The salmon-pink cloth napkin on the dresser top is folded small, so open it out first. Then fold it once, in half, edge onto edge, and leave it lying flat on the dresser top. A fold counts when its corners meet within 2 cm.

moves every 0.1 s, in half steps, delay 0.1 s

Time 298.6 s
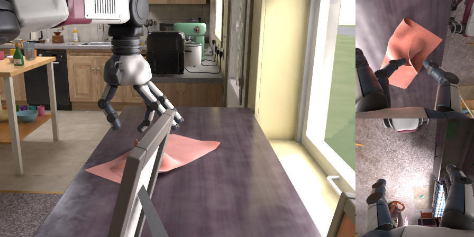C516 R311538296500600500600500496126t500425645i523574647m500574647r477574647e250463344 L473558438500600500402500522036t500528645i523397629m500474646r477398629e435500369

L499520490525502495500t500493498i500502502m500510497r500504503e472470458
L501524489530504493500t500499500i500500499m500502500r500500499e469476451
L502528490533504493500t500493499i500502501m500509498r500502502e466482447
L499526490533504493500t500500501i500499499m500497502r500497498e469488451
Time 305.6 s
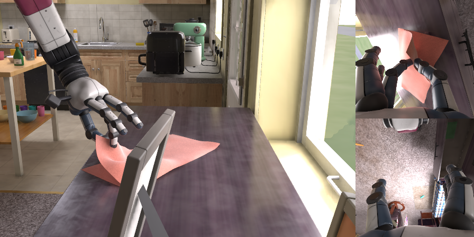C516 R311538296500600500600500496126t500425645i523574647m500574647r477574647e250463344 L462569439551578464439563547000t500507646i523423645m500493648r477422645e423471398

L484522506482504479500
L490516503486502483500
L491512502490502488500
L494508502
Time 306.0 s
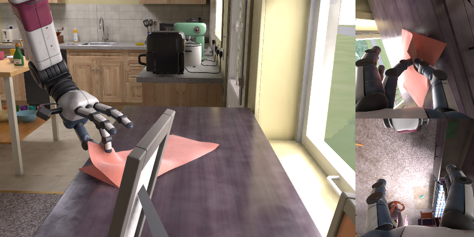C516 R311538296500600500600500496126t500425645i523574647m500574647r477574647e250463344 L459572440561564453450577539000t500507646i523423645m500493648r477422645e423475415

L497504500497500497500
hold
L500500500
hold
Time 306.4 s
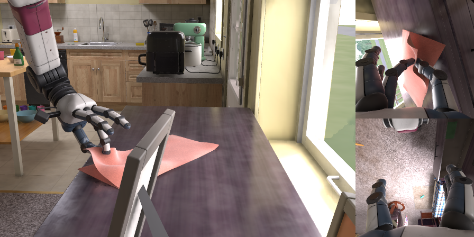C516 R311538296500600500600500496126t500425645i523574647m500574647r477574647e250463344 L458573440562561451452579538000t500507645i523423645m500493648r477422645e423476419

hold
hold
hold
hold
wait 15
